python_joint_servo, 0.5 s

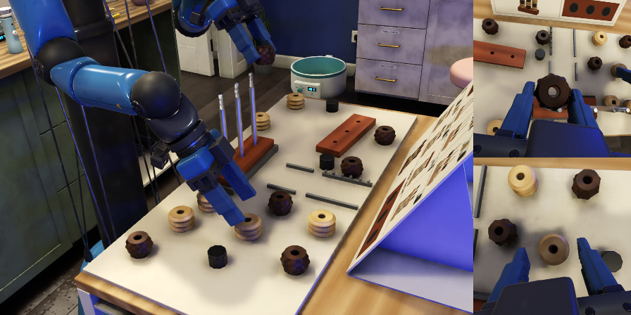R joints 1 16 84 17 -71 -32, 638 -161 71, 47 27 -84, 50 -87 0, 62. L joints -31 1 132 -20 -99 30, 478 66 236, 62 2 -78, 12 -99 6, 44. Torso joints 780. Base. Camera 1149 -620 559, -64 58 -50, 70 71 -7
right.servo_j([0.013, 0.274, 1.457, 0.297, -1.238, -0.563])
right.gripper.move(0.062)
left.servo_j([-0.538, 0.020, 2.299, -0.349, -1.722, 0.518])
left.gripper.move(0.044)
torso.move(0.780)
base.move(0.000, 0.000, 0.000)

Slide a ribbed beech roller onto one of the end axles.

right.servo_j([0.011, 0.273, 1.459, 0.295, -1.237, -0.561])
left.servo_j([-0.753, 0.160, 2.121, -0.519, -1.810, 0.786])
left.gripper.move(0.034)
